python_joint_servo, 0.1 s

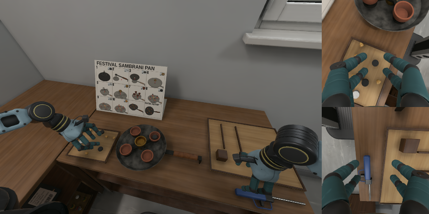R joints 53 75 -62 137 78 -91 57, 334 -246 105, 0 0 -100, 100 4 0, 66, tips 19 -41 132, 19 41 131, -19 41 131, -19 -41 131. L joints 60 104 -81 117 116 -55 26, 356 364 87, 15 -45 -88, -91 -40 5, 33, tips 19 24 131, 19 -25 131, -19 -24 131, -19 25 131. Torso joints 643. Base. Head 12 45. Camera 131 17 585, 69 15 -71, 21 -98 0
right.servo_j([0.928, 1.314, -1.081, 2.394, 1.363, -1.588, 0.996])
right.gripper.move(0.066)
right.move_thumb(0.019, -0.041, 0.132)
right.move_index(0.019, 0.041, 0.131)
right.move_middle(-0.019, 0.041, 0.131)
right.move_ring(-0.019, -0.041, 0.131)
left.servo_j([1.042, 1.808, -1.414, 2.048, 2.017, -0.966, 0.445])
left.gripper.move(0.033)
left.move_thumb(0.019, 0.024, 0.131)
left.move_index(0.019, -0.025, 0.131)
left.move_middle(-0.019, -0.024, 0.131)
left.move_ring(-0.019, 0.025, 0.131)
torso.move(0.643)
base.move(0.000, 0.000, 0.000)
head.move(0.210, 0.784)

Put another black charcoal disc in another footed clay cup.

right.move_middle(-0.019, 0.042, 0.131)
right.move_ring(-0.019, -0.042, 0.131)
left.servo_j([1.069, 1.819, -1.522, 1.964, 2.283, -0.922, 0.097])
left.gripper.move(0.034)
left.move_index(0.019, -0.025, 0.132)
left.move_middle(-0.019, -0.025, 0.131)
